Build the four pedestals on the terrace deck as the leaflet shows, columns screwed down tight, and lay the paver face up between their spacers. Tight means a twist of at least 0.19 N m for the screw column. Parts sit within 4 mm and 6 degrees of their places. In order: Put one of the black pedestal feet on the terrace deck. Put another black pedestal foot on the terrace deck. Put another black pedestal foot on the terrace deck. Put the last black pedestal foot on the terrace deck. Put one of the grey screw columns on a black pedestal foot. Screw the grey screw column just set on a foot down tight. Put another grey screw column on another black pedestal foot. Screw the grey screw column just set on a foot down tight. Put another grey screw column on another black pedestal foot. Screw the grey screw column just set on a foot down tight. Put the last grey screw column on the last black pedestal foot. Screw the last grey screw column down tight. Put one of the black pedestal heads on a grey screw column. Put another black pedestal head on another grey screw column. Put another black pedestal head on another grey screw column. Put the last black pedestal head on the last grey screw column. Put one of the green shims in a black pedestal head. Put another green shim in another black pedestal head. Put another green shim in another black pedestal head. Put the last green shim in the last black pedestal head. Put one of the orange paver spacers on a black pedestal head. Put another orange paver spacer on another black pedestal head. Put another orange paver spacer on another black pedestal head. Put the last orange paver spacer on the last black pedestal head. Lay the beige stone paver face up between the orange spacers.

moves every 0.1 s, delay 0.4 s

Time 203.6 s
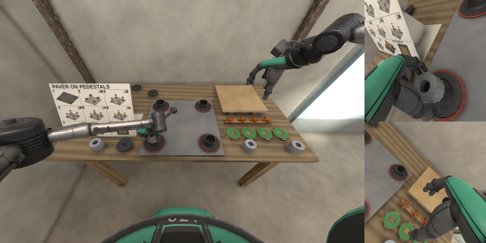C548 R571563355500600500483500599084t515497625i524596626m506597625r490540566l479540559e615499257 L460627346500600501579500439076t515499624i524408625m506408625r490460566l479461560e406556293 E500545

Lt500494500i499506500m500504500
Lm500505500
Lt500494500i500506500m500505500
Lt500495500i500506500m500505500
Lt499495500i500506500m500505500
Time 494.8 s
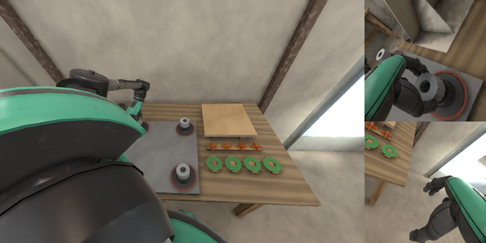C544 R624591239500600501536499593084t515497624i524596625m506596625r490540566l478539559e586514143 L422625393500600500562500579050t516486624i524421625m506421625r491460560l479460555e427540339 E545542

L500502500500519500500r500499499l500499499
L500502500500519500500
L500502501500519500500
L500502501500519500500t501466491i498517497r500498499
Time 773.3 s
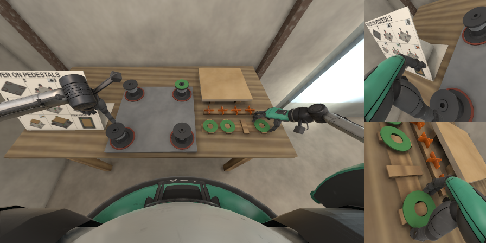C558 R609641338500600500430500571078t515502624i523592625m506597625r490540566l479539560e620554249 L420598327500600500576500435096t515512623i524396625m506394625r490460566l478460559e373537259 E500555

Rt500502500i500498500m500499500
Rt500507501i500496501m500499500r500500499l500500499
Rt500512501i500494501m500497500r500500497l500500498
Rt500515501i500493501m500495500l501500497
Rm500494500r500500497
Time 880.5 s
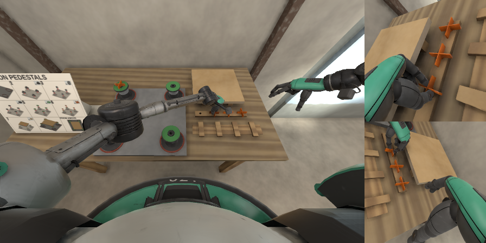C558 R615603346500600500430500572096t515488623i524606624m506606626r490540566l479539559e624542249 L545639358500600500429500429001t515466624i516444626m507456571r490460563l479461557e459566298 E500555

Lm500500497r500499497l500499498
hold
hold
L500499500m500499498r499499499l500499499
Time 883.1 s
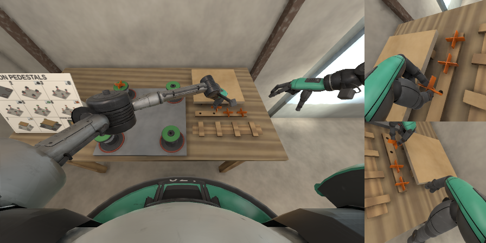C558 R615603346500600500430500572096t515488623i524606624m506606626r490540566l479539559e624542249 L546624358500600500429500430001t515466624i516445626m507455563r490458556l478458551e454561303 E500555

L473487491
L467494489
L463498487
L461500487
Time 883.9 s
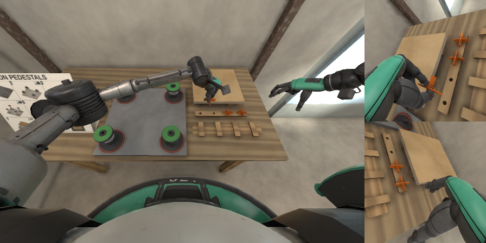C558 R615603346500600500430500572096t515488623i524606624m506606626r490540566l479539559e624542249 L530606353500600501429501430001t515466624i516445626m507455563r490457556l478458551e433556305 E500555

L463501488
L463500488
L463500488
L462499488e468490480
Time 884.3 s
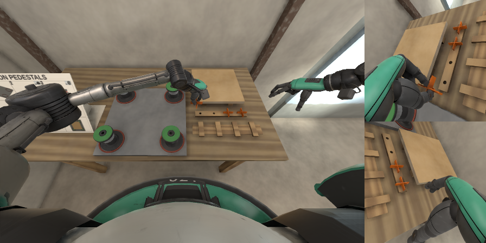C558 R615603346500600500430500572096t515488623i524606624m506606626r490540566l479539559e624542249 L514605348500600501429501430001t515466624i516445626m507455563r490457556l478458551e416556301 E500555

L461499487
L462500487
L462501487
L462500488
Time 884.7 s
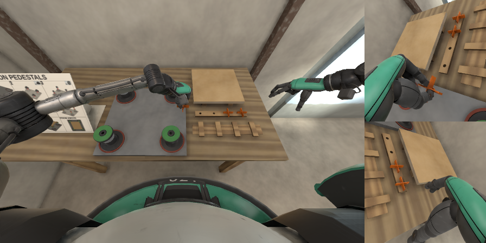C558 R615603346500600500430500572096t515488623i524606624m506606626r490540566l479539559e624542249 L498606343500600501429501430001t515466624i516445626m507455563r490457556l478458551e402555293 E500555

L462499488
L462499488
L462499488
L462499488
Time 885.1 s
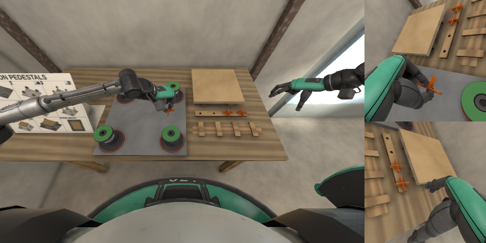C558 R615603346500600500430500572096t515488623i524606624m506606626r490540566l479539559e624542249 L481605338500600501429501430001t515466624i516445626m507455563r490457556l478458551e388550282 E500555

L462499489
L463499488
L463500488
L464500488
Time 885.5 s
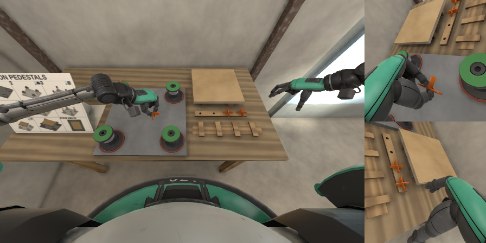C558 R615603346500600500430500572096t515488623i524606624m506606626r490540566l479539559e624542249 L465605333500600500429500430001t515466624i516445626m507455563r490457556l478458551e378544269 E500555

L464500488t502492497i501508497
L463500488t502495499i501505499m500500501r500500501l501501501
L461501487m500501502r500501502l501501502
L461501487i501505498
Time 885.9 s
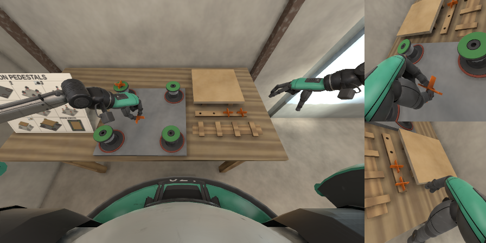C558 R615603346500600500430500572096t515488623i524606624m506606626r490540566l479539559e624542249 L449605328500600500429500430001t515466624i516445626m507455563r490457556l478458551e372536255 E500555

L462500487t501495499m500501502r500501502
L463499487
L463500488e502490477
L468504491
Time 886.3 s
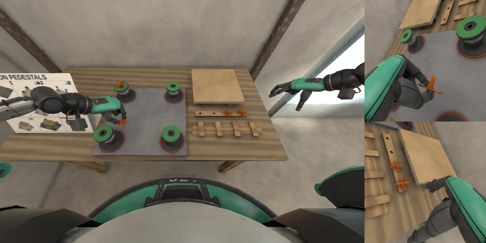C558 R615603346500600500430500572096t515488623i524606624m506606626r490540566l479539559e624542249 L433605323500600500429500430001t516466624i516444626m507455564r490457557l479459552e369528242 E500555

L475508494
L486514496
L494517499
L499514500
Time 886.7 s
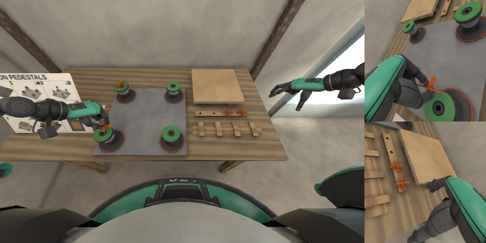C558 R615603346500600500430500572096t515488623i524606624m506606626r490540566l479539559e624542249 L417605318500600500429500430001t516467625i516444625m507456566r490458559l479459553e370522232 E500555

L500508500
Lt500494498m500500501l500501501
L500501499
hold
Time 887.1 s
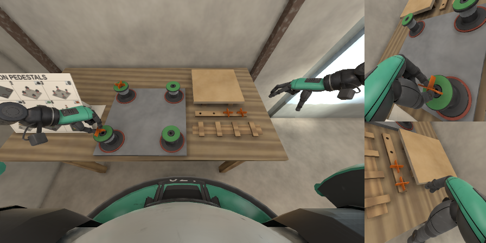C558 R615603346500600500430500572096t515488623i524606624m506606626r490540566l479539559e624542250 L410610316500600500429500430001t516467625i516444625m507456566r490458559l479459553e370522231 E500555

hold
hold
L501500501500499500500
hold
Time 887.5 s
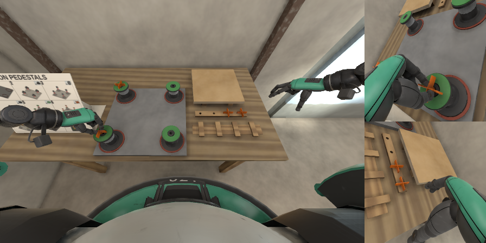C558 R615603346500600500430500572096t515488623i524606624m506606626r490540566l479539559e624542250 L410613316500600500429500430001t516466624i516444626m507456567r490458559l479460554e370523232 E500555

L501501501500499501500
L501502502500498501500
L501502502500498501500
L500501502
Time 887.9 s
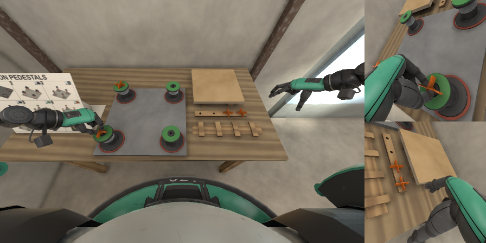C558 R615603346500600500430500572096t515488623i524606624m506606626r490540566l479539559e624542250 L410613316500600500429500429001t516466624i516444626m507456567r490458559l478460554e370523232 E500555

L500500501500499500500
hold
hold
L499500499
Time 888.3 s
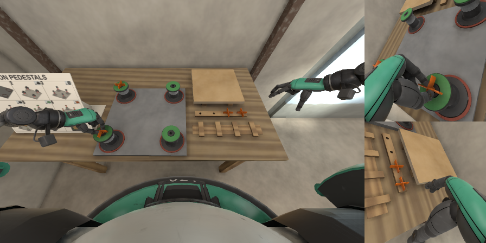C558 R615603346500600500430500572096t515488623i524606624m506606626r490540566l479539559e624542249 L410614317499600500431499428001t516466624i516444626m507456567r490458559l478460554e370523232 E500555

hold
L499501499
L499502499
L499503499
L500503499
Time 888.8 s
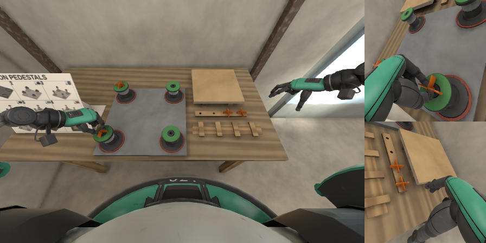C558 R615603346500600500430500572096t515488623i524606624m506606626r490540566l479539559e624542249 L410614317499600500431499427001t516466624i516444626m507456567r490458559l478460554e370523232 E500555

L500503500
L500503500
L500503499
L499502499
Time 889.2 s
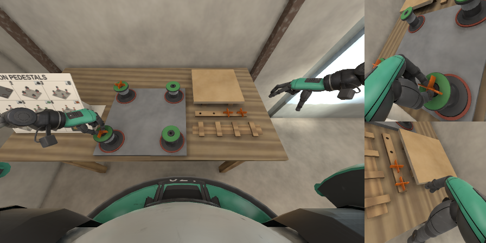C558 R615603346500600500430500572096t515488623i524606624m506606626r490540566l479539559e624542249 L410615316499600500431499427001t516466624i516444626m507456567r490458559l478460554e370523232 E500555

L500502499
hold
Lt501494498i501507498
Lt501493498i501508498m500499499r500500499l500499499
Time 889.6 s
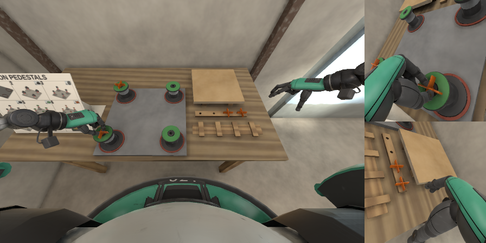C558 R615603346500600500430500572096t515488623i524606624m506606626r490540566l479539559e624542249 L410616316499600500431499427001t516466624i516444626m507456567r490458559l478460554e369523233 E500555

Lt501492497i501509497m500499498r500499498
Lt501491497i502510496m500500497l500499498
Lt501489497i502511496m500500497r499499498
hold
Lt501492498i501508498r500500499
Lt500497499i500503499m500500501r501500500
L500501500t500501500i500500499r501500501
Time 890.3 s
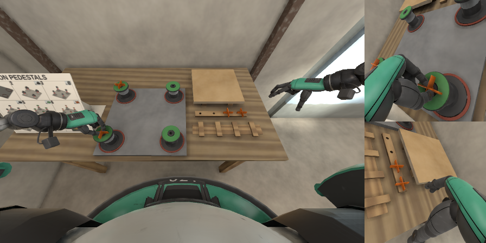C558 R615603346500600500430500572096t515488623i524606624m506606626r490540566l479539559e624542249 L410616316499600500431499427001t515466624i516444625m507456565r490458557l478459552e369523233 E500555

L499500500t500502500i500499500r500500501
Lt500502500i500498500
Lt500503500i500498500
Lt500506500i499493500m500501502r500501501l500500501
Lt500511500i499485499m500501505r500500503
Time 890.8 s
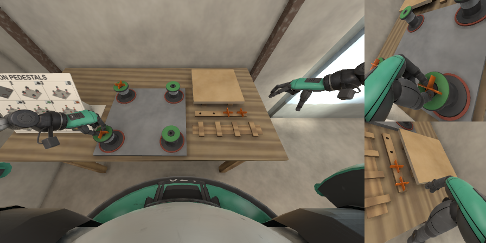C558 R615603346500600500430500572096t515488623i524606624m506606626r490540566l479539559e624542250 L410616316499600500431499427002t515466624i516443625m507455564r491457557l478459552e369523233 E500555

Lt500509500i499485499m500500504r500500504l501502505
Lt500505500i500492500m499500504r500501504l500501503
Li500499500m499500505r499500503
Li500502501l500500502
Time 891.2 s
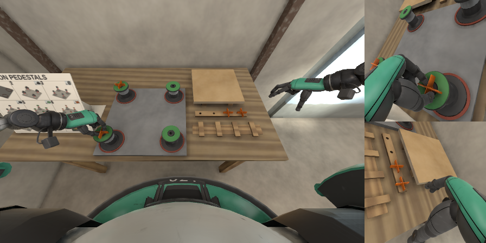C558 R615603346500600500430500572096t515488623i524606624m506606626r490540566l479539559e624542250 L409616316499600500431499427009t515471624i516438626m507456566r490458558l478459552e369523233 E500555

Lr500500502
Li500501500m500500502
Ri499500500m500493500 Ll500500502
Ri496500500m499469495 Lr500501501
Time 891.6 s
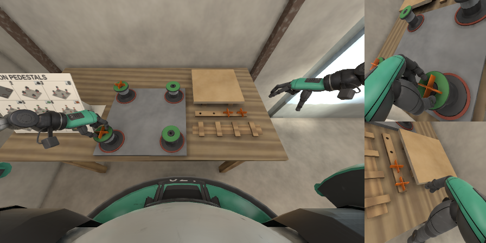C558 R615603346500600500430500572096t515488623i524606624m506606626r490540566l479539559e624542249 L409616316499600500431499427021t515478624i515428625m506456572r490458563l478460556e369523233 E500555

Ri493499500m499446475
Ri493499500m500449458 Lr500501502l501501501
Rm500471457
hold
Rm501498490
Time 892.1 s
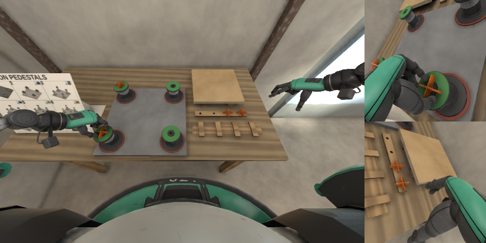C558 R615603346500600500430500572096t515488623i522606624m506595625r490540566l479539559e624542249 L409616316499600500431499427020t515478624i515428625m506457574r490459564l478460559e369523233 E500555

Rm501500496
Rt500503501i500498501m500500498
R497501500t500508501i500492501m500500499 L500499499
R494502501t500511501i500489501 L500497499
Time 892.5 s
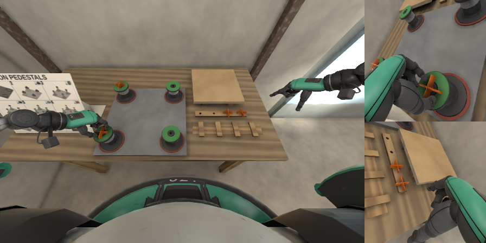C558 R615603346500600500430500572072t515488623i515605624m506544578r490540566l479539559e624542249 L409616316499600500431499427020t515478624i515428625m506457574r490460566l479461560e369523233 E500555

R488503502t500511500i500488500 L500494500500501500500
R482504504t500512500i500487500 L500492501
R476505506t500513500i500487500 L499490500
R471506507t500514500i500487500 L499487499500501500500
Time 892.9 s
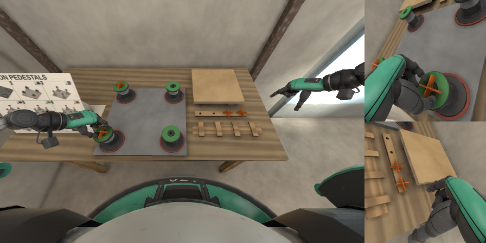C558 R614604346500600500430500571063t515493624i515599625m506544574r490540566l479539559e624542249 L409616316499600500431499427020t515478624i515428625m506457574r490460566l479461560e369523233 E500555

R466508508t500512500i500488500 L501485500
R464510509t500510500i500495500 L501484501500501499500
R463510509t500508500i500496500 L502482503500501499500
R462509509t500502500i500497500 L505482505
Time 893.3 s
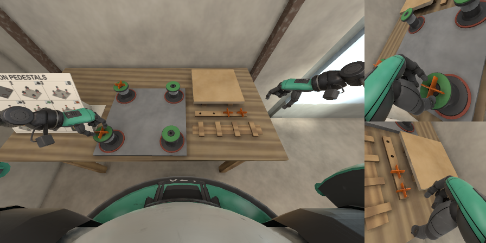C558 R606606348500600500430500571039t515509624i515583625m506544574r490540566l479539559e623544250 L409612316499600500431499428020t515478624i515428625m506457574r490460566l479461560e370522232 E500555

R462509509t500502500 L509483509500501500500
R462510509t500502500i500496500m500500499 L512485511
R462510508t500501500i500499500m499500500 L514487513
R464510508t500503500i500497500m499500500 L514488513
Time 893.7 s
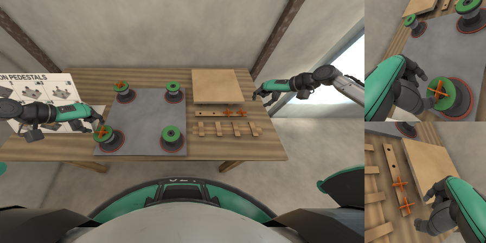C558 R590610352500600500430500571023t515521624i515574625m506544574r490540566l479539559e621550254 L410605317500600500430500429020t515478624i515428625m506457574r490460566l479461560e370521229 E500555

R470515506t500501500i500501500m500500501 L514489512
R478521504t500499500i499501500 L513490511
R488526502t500499500 L511492510
R495529501 L509493509
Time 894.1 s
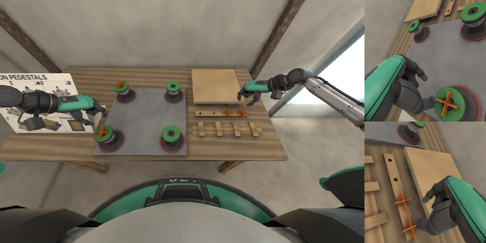C558 R574614356500600500430500572020t515522624i516571625m506543574r490540566l479539559e617556260 L415599322499600500429500430020t515478624i515428625m506457574r490460566l479461560e370522232 E500555

R498527500 L507494507
R500522500e496505501 L505495505
R500515500 L503497503
R500508501 L502499502
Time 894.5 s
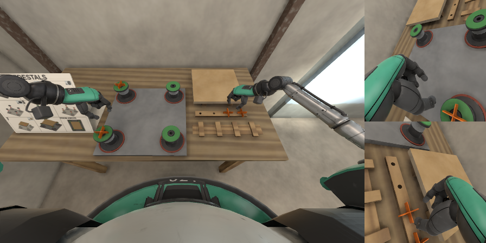C558 R566624358500600500430500571020t515522624i515572625m506543574r490540566l479539559e612563264 L420595326499600500429500430020t515478624i515428625m506457574r490460566l479461560e369524237 E500555

hold
L501499500
hold
R500500499
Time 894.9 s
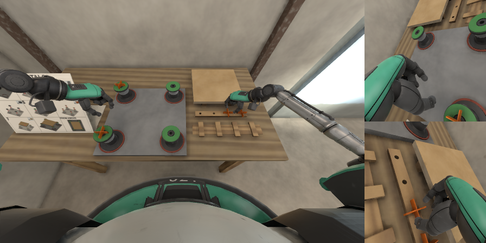C558 R566632358500600500430500571020t515522624i515572625m506543574r490540566l479539559e610566265 L422593328499600500429500430020t515478624i515428625m506457574r490460566l479461560e369525239 E500555

hold
R500500500
hold
R500500501
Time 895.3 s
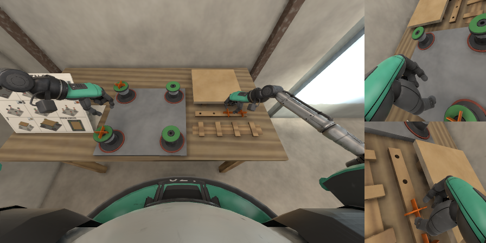C558 R566633358500600500430500571020t515522624i515572625m506543574r490540566l479539559e609566265 L423593329499600500429500430020t515478624i515428625m506457574r490460566l479461560e369526239 E500555

R500502501 L500500500
R499504501
R499506501
R500508501
R500510501
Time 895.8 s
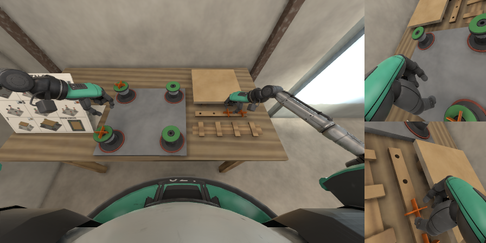C558 R566633358500600500430500571020t515522624i515572625m506543574r490540566l479539559e609566265 L423593329500600500429500430020t515478624i515428625m506457574r490460566l479461560e369526239 E500555

R500509500
R500507500
R500505500
R500503500
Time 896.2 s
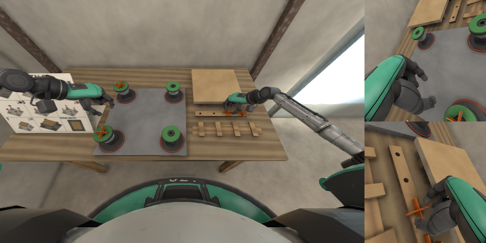C558 R566636358500600500430500572020t515522624i515572625m506543574r490540566l479539559e608567265 L423593329500600500429500430020t515478624i515428625m506457574r490460566l479461560e369526239 E500555

R500501500
hold
R500500500
hold
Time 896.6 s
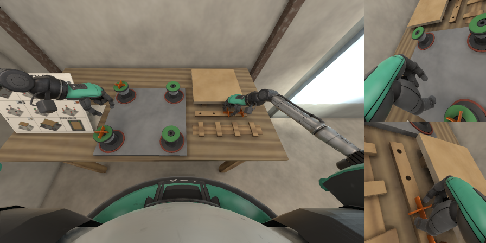C558 R565639358500600500430500572020t515522624i515572625m506543574r490540566l479539559e607569266 L423593329500600500429500430020t515478624i515428625m506457574r490460566l479461560e369526239 E500555

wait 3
R501499500
hold
hold
R500500500
hold
Rt500505500i500495500
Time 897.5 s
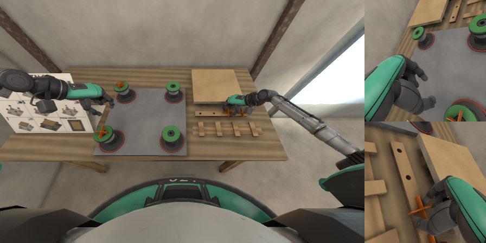C558 R566639358500600500430500572020t515522624i515572625m506543574r490540566l479539559e607569266 L423593329500600500429500430020t515478624i515428625m506457574r490460566l479461560e369526239 E500555

hold
Rt500505500i500495500
Rt500505500i500495500
Rt500504500i500495500
Rt500504500i501495500
Rt500504500i501495500
Rt500504500i501495500
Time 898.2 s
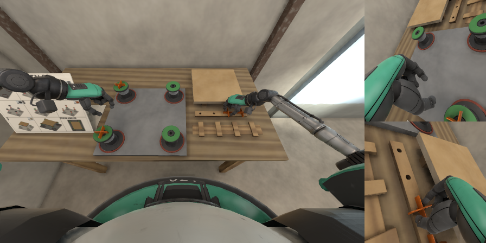C558 R566639359500600500430500572013t515527624i515567625m506543574r490540566l479539559e607569266 L423593329500600500429500430020t515478624i515428625m506457574r490460566l479461560e369526239 E500555

Rt500505500i500495500
Rt500505500i500495500
Rt500502499i500498499
Rt500506498i501494498m500500498r500501499l500500499
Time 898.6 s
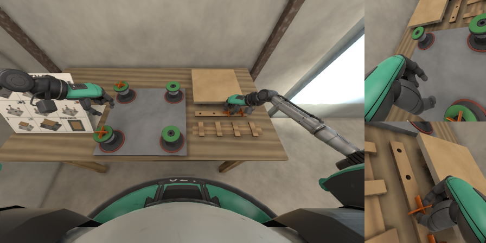C558 R566639359500600500430500572006t515532624i516562626m506543574r490540566l479539559e607569266 L423593329500600500429500430020t515478624i515428625m506457574r490460566l479461560e369526239 E500555

Rt500508497i501491497m500500497r500500497l500500497
Rm500500497l501500497
Rt501509497m500500497r500500497
Ri502491497m500500497r500500497l501501498
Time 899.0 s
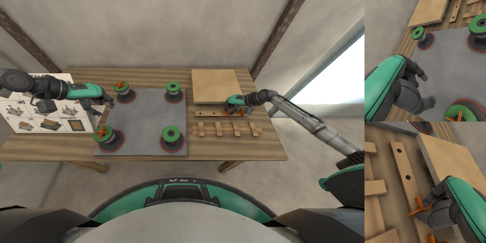C558 R566639359500600500430500572002t515534625i516558626m506543575r490540566l479539559e607569266 L423593329500600500429500430020t515478624i515428625m506457574r490460566l479461560e369526240 E500555

Rm500500497l500500498
Rm500500497r500500497l500500498
Rt500505499i500495498m500500497l500500498
Rm500500497r500501498
